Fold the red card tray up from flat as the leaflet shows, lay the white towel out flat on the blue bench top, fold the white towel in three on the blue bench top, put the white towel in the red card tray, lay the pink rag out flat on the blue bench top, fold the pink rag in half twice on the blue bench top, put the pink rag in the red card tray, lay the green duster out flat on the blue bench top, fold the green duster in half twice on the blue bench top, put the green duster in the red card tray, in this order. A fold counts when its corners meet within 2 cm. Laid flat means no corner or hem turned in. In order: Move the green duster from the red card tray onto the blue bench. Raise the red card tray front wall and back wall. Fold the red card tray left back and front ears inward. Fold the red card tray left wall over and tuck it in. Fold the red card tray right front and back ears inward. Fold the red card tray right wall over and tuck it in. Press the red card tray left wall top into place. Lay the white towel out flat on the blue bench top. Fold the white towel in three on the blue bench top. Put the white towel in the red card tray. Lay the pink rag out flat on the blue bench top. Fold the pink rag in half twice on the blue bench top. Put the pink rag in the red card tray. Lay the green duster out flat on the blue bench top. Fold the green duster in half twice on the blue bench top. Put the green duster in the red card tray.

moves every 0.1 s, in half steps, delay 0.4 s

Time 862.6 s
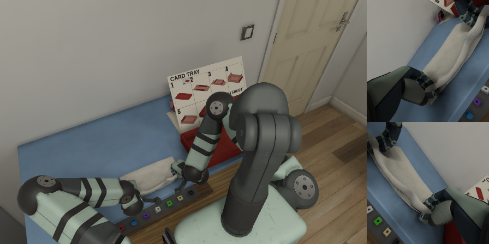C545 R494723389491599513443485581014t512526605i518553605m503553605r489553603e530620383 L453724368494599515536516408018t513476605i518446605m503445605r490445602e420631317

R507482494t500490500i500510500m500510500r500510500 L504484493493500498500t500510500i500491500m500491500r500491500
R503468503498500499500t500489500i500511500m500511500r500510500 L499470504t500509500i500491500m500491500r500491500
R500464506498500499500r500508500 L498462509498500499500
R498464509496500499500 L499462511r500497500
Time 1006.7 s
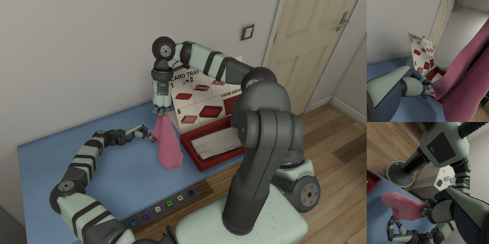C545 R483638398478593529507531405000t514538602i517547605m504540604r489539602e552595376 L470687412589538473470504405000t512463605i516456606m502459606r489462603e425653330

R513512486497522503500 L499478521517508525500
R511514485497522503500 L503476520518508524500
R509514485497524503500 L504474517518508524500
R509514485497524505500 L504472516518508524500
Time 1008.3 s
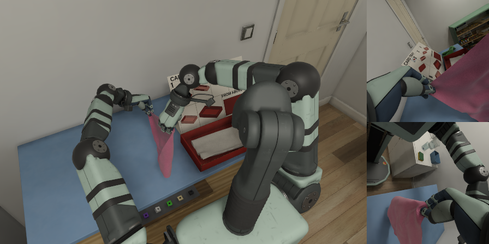C545 R491651388489595530439517423000t515538602i517547605m504540604r489539602e566581358 L467669430533594495439518423000t512463605i516455606m502459605r489462603e443626341

R506514492500522506500 L509474502520506516500
R507514494499524504500 L509474502522506515500
R506514492499524504500 L505474503523506517500
R504512493499522504500e510498500 L505474505520508516500
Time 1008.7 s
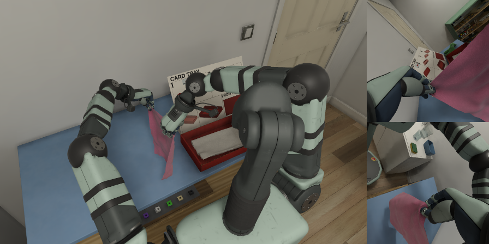C545 R492655387491595531426514435000t515538602i517547605m504540604r489539602e568579354 L468664432521597509432522430000t512463605i516455606m502459605r489462603e444619338

R505508495 L505484503513504509500
R503502497500504502500
hold
L500500498500500500500
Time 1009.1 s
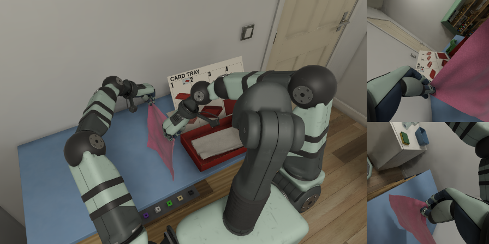C545 R493658386493595532415511449000t515538602i517547605m504540604r489539602e569578351 L468659433511596524426524437000t512463605i516455606m503460605r489462603e445613336

L499498496
hold
hold
hold
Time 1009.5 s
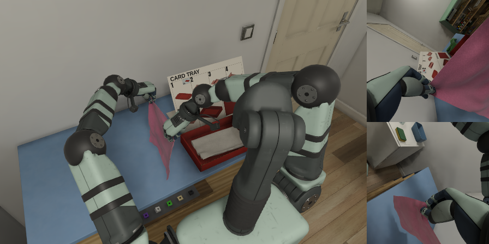C545 R493658386493595532414510451000t515538602i517547605m504540604r489539602e570578351 L469658434509596526426524438000t512463605i516455606m503460605r489462603e446612335

hold
hold
hold
hold
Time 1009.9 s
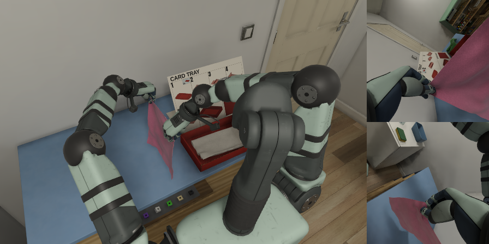C545 R493658386493595532414510450000t515538602i517547605m504540604r489539602e570578351 L469658434509596526426524438000t512463605i516455606m503460605r489462603e445612335

hold
hold
hold
hold
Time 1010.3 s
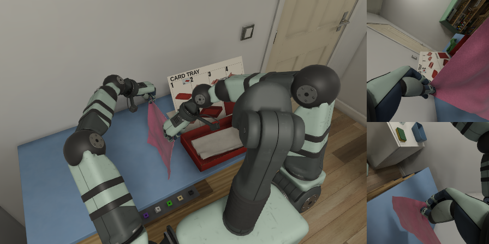C545 R493658386493595532414510450000t515538602i517547605m504540604r489539602e570578351 L469658434510596526426524438000t512463605i516455606m503460605r489462603e445612335

hold
hold
hold
hold
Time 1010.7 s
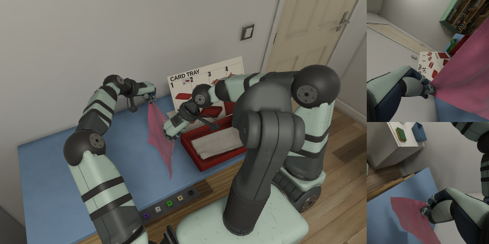C545 R493658386493595532414510450000t515538602i517547605m504540604r489539602e570578351 L469658434510596526426524438000t512463605i516455606m503460605r489462603e445612335

hold
hold
hold
R478500485499502502500 L478498485497502505500
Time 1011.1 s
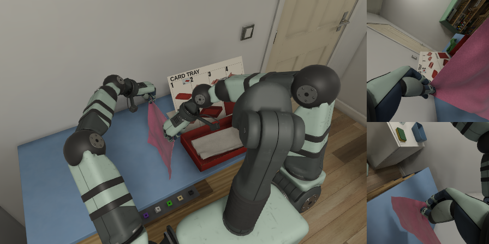C545 R493658386493595532414510450000t515538602i517547605m504540604r489539602e570578351 L469658434510596526426524438000t512463605i516455606m503460605r489462603e445612335

R454500472497504505500 L454498472494502508500
R444500465495504505500 L442500467494502510500
R441502461495504505500 L441500463494502510500
R441504463498504507500 L443500463492502508500
R444504465498506507500 L446500464492502510500
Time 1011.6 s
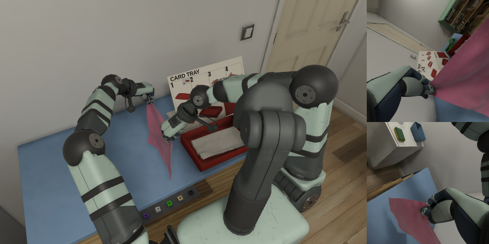C545 R488658384492595531413508452000t515538602i517547605m504540604r489539602e567578351 L464658431507597524425521438000t512463605i516455606m503460605r489462603e444611334

R445504469496506507500e465510509 L448496466492502510500
R447504468496504507500e472514521 L452496465492504510500
R451504471498504507500 L455498468492502510500
R458502471498504507500e477512514 L460500473492502510500
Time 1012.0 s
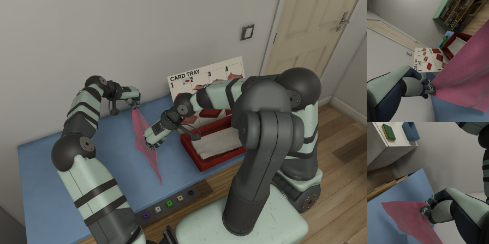C545 R475659376489595529411504454000t515538602i517547605m504540604r489539602e559580350 L451659424501598519423512438000t512463605i516455606m503460605r489462603e441609329

R462502472498504507500e480512519 L463498476494502508500
R467502473498504507500 L464498478494502508500
R467506475500504506500e476512510 L463500476492502510500
R467506473500504506500e478516518 L465500476494502510500
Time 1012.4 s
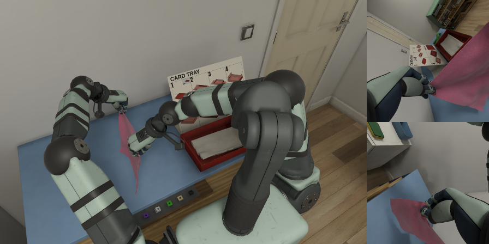C545 R464661370486595527410498457000t515538602i517547605m504539604r489539602e553582352 L440658417494599513421503439000t512462605i516455606m503460605r489462603e440608327

R467504473497502505500e476518520 L465502476494502510500i500517493
R467504473497502505500e476518518 L465504476492502510500
R471504476498504507500 L470504479492502510500
R476506479498504507500e478516510 L475506482494502508500
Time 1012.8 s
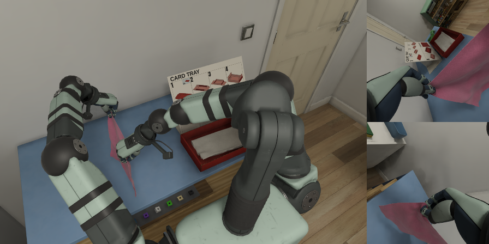C545 R455662364482595526408494460000t515538602i517547605m504540604r489539602e549585355 L431659412488599509420495440000t512463605i516455606m503460605r489462603e439607326

R484512485e481516515 L484512487497500505500
R494520491 L492520492
R501526496e487514514 L499524496
R508530498 L506526500
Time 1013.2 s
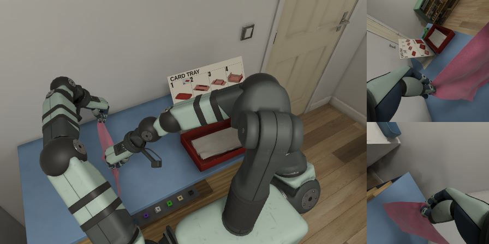C545 R448663359479595525408489463000t515538602i517547605m504540604r489539602e544588357 L423660407482598504420487442000t514462605i519455606m503461605r489462603e439607325

R513528501 L513528503
R516528504 L517528504
R520528505 L520526505
R522526507 L520526507
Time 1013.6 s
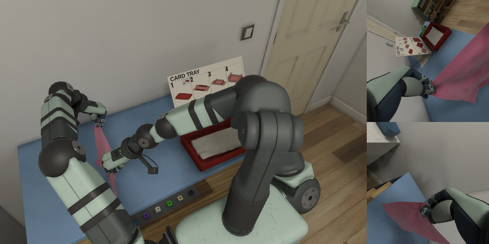C545 R447669358479595525408489463000t515538602i517547605m504539604r489539602e542590359 L422665406481598503420486442000t514462605i519455606m503461605r489462603e438608325

R523528509499498502500 L523528509
R523530511497496505500 L523530511
R526530512498494507500 L526530512
R528530512498494507500 L526530512
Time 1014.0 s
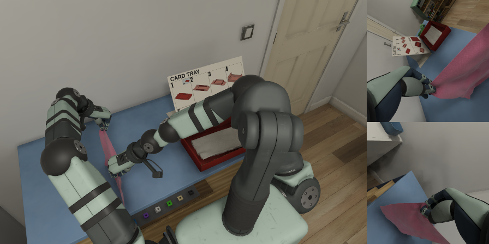C545 R450675360479595525408489463000t515538602i517547605m504539604r489539602e541591362 L425672408481598503420486442000t514462605i519455606m503461605r489462603e439609327

R527530510498496507500 L526530512e500518515
R527530510496496507500 L528530512
R527530510496494507500 L528530512
R526532512498494507500 L528532512
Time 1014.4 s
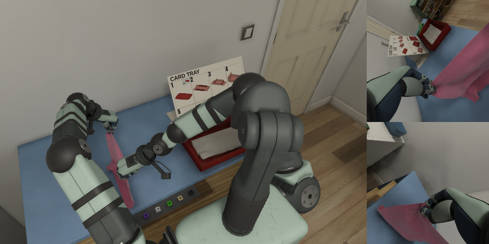C545 R455682363474594522410484459000t515538602i517547605m504539604r489539602e543594368 L430679411481598503420486442000t514462605i519455606m503461605r489462603e440611329

R528532512498494507500 L528532512
R527530510498494507500 L528532512
R527528510 L529532509
R528530512 L529530509
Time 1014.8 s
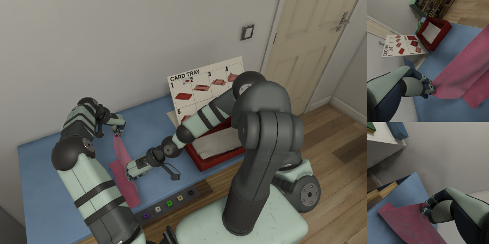C545 R460689365468593519413479456000t515538602i517547605m504539604r489539602e545599376 L436686413481598503420486442000t514462605i519455606m503461605r489462603e441614332

R526530514498500500500 L530530511
R528530514 L529532515
R528530514500500500500 L527532516
R528530514 L528532514
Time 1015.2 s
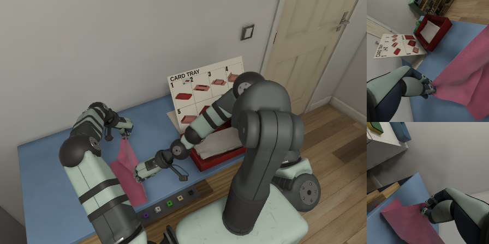C545 R465696368465592517414476454000t515538602i517547605m504539604r489539602e547604383 L441693416481598503420486442000t514462605i519455606m503461605r489462603e442617336

R529530509 L530532513
R529528509 L531532515
R530528511 L531532515
R530528511 L530530513
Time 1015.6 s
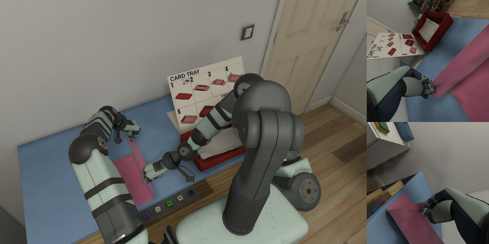C545 R471703372465592516414475455000t515538602i517547605m504539604r489539602e549608388 L447701420481598503420486442000t514462605i519455606m503461605r489462603e445621340

R528526512 L528528512
R526524512 L528528512
R523522511 L526526512
R523524509e517526520 L524526513
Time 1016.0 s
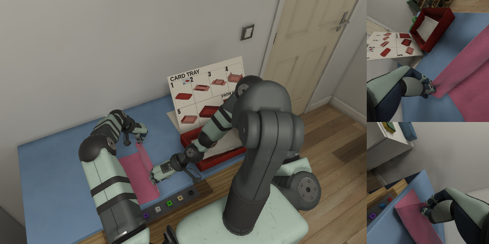C545 R477709374465592516414475455000t515538602i517547605m504539604r489539602e552613392 L454708423481598503420486442000t514462605i519455606m503461605r489462603e448626344

R523524509 L523524511
R525524510 L523520509
R523520509 L525520508
R520518505 L523520509
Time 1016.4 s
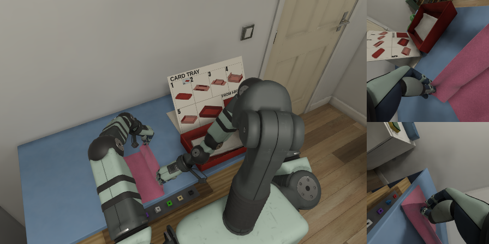C545 R482715377465592516414475455000t515538602i517547605m504539604r489539602e555618396 L459715426481598503420486442000t514462605i519455606m503461605r489462603e452632348

R520518507 L521518509
R518518508 L519514510
R518514506 L520516507
R518512506 L520514505
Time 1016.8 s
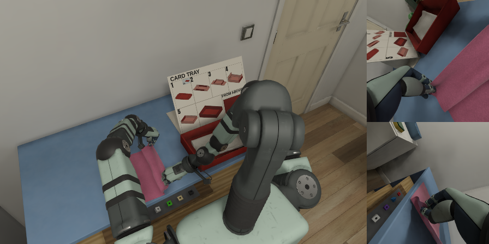C545 R487720380465592516414475455000t515538602i517547605m504539604r489539602e558623399 L464720429481598503420486442000t514462605i519455606m503461605r489462603e455636351

R519512503 L520512505
R519510501 L520508507
R512504499 L511504503
hold
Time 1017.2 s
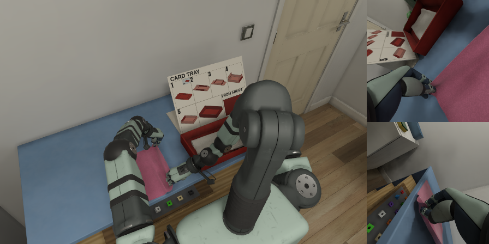C545 R491723382465592516414475455000t515538602i517547605m504539604r489539602e561626401 L469723431481598503420486442000t514462605i519455606m503461605r489462603e458641352

hold
R499500496
Rt500511495 Li497516493
R501498498500500498500t499507497i500493497m500499499r500503500 L500498500500500498500t501484493i498512495m501501498r500497500
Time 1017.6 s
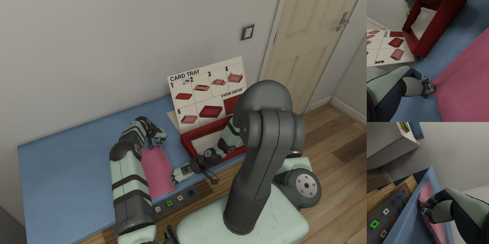C545 R493725383465592516414475455000t515538602i517547605m504539604r489539602e563627402 L471725433481598503420486442000t514462605i519455606m503461605r489462603e460643353

R504498499497500495500t498499501i500498500m500505501r500507500 L502500500501500496500t500492497i498508497m501500499r500498500
R504500499497498495500t498490503i501504501m500511502r500511500 L503500497501500496500t499503499i498501499m500495501r500494500
R502500500499498494500t498492502i500501500m500509501r500507500 L501500496501500496500t498502499i498502499m500497501r500497500
R502498501499500494500t498489502i500505500m500510501r500507500 L501500498500500494500t499505499i498499499m500493501r500494500
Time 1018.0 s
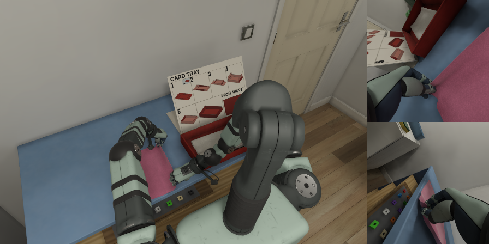C545 R493725383465592516414476455000t515538602i517547605m504539604r489540602e563627402 L471725433481598503420486442000t514462605i520455606m503461605r489461603e460643354

R502498501499500496500t499497500i500501500m500502500r500502500 L503500497500500494500t500502500i499502499m500496501r500498500
R505500503499498494500t500496500i500504500m500503500r500504500 L506498499500500494500t500505499i499498498m500492500r500496500
R507500504498498492500t500499500i500501500r500502500 L508498498501500496500t500503500m500497500
R507498502498500492500t500496500i500504500m500504500r500505500 L508498498501500496500t500506500i499493499m500496500r500495500
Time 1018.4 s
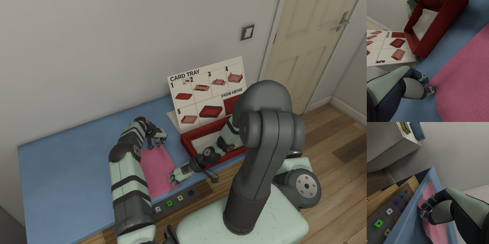C545 R494725383469594514414478454007t513530604i517549605m503550605r489549602e562625401 L472725433485599503420490441000t512465604i518455606m503457605r489457602e459645353

R505498503498500492500t500498500i500501500m500502500r500502500 L506498499501500496500t500503500i500496501m500499500
R505500503496500493500t500496500i500504500m500504500r500505500 L506500499500500494500t500505500i501494501m500496500r500494500
R505500505498498492500t500499500i500501500m500501500r500501500 L506500499502500493500t501502500i501497501m500497500r500497500
R507498504498498492500t500496500i500505500m500504500r500504500 L506498499t501505500i501495500m500494500r500494500
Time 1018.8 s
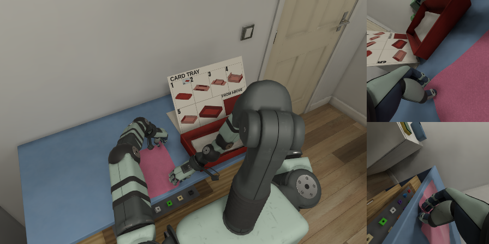C545 R496725384474596512413482454014t512526605i517553605m503553605r489553602e562623400 L474725434489599504419493442005t512470604i517453604m503451605r489452602e459646353

R507498502498500492500t500499500i500502500m500501500r500501500 L505496497501500496500t500502500i500498500m500498500r500498500
R508500500498500492500t500495500i500505500m500504500r500504500 L510496498501500496500t500505500i500496500m500496500r500495500
R509500502500500490500t500498500i500501500m500501500r500501500 L512498499503500495500t500502500i500498500m500498500r500498500
R509498504499500488500t500495500i500504500m500504500r500504500 L513500501503500495500t500505500i500495500m500495500r500495500
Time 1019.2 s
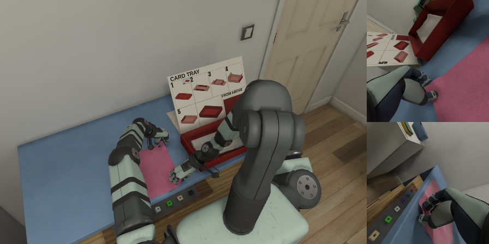C545 R497725385479597510413486454020t512523604i517556605m503556605r489556602e561621399 L475725434493600504419497441014t513474604i518447605m503447605r489447602e458648353

R509498504499498488500t500499500i500501500m500501500r500501500 L511500501503500497500t500502500i500498500m500498500r500499500
R509500502500498490500t500496500i500504500m500504500r500504500 L513498501503500497500t500504500i500496500m500496500r500496500
R509498502500500490500t501494500i500506500m500506500r500506500 L512496499503500495500t500507500i500494500m500494500r500494500
R505482503499502494500 L507482496503498495500t500508500i500492500m500492500r500492500
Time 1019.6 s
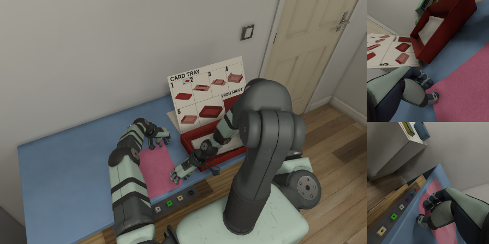C545 R499725386487599509412492454027t512520604i518559605m503559605r489559602e559618398 L477725435496600506419500441022t513478604i518443605m503443605r489443602e458649353

R500466500500504500500 L502466493503496497500
R500460500500504502500t500498500 L502456493503494497500
R500460500499506502500m500501500 L500458492503494497500i500499500
R497464505497516503500r500501500 L486460485503486497500t500501500i500499500m500499500r500499500
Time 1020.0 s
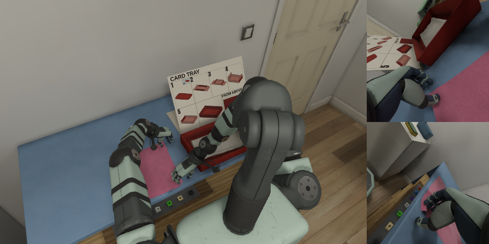C545 R501724387493599508411498454038t513514604i518565605m503565605r489565602e558615396 L479724436499600508419504441035t512484604i518437605m503437605r489436603e458649353

R494470510497526505500t500499500i500501500m500501500 L473464476501478496500t500502500m500499500r500498500e459456475
R494470510497530505500m500501500r500501500 L466468469501474496500
R494468508499530504500t500498500m500501500r500502500 L465470466501474498500i500499500m500499500
R493468506499530504500i500501500m500501500 L466470465501474498500
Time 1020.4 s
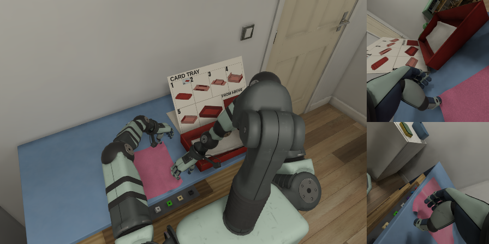C545 R501716388492599507408495460041t513512604i518566605m503566605r489567602e562609393 L479716434501599510424507436041t512487604i518434605m503434605r489433602e454639350

R494468508497530503500i500501500m500501500 L468468465501474498500t500501500i500498500m500499500r500499500
R496470507497530503500m500501500 L468468465501474498500m500499500
R496472507497530505500t500499500i500502500m500502500r500501500 L467468467501474498500t500501500m500498500r500499500
R496470507497530505500 L465468468501474496500
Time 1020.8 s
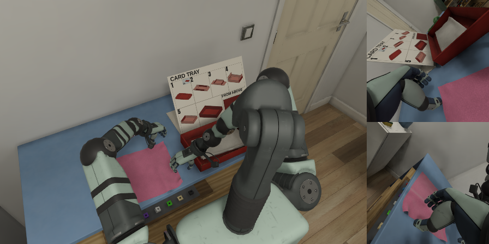C545 R499709391490599508402492482043t513511604i518567605m503567605r489568602e566604391 L471709428501599512438510422044t512489604i518433605m503432605r489432602e444628343

R496468509497530505500t500499500 L465470468501474496500t500501500i500499500r500499500
R496470509499530504500t500499500r500501500 L465468468501474498500t500501500
R494474510499530504500t500498500i500501500m500501500 L467468467501474498500r500499500
R491482515499530504500t500499500 L469480460503474497500t500501500i500499500m500499500r500499500
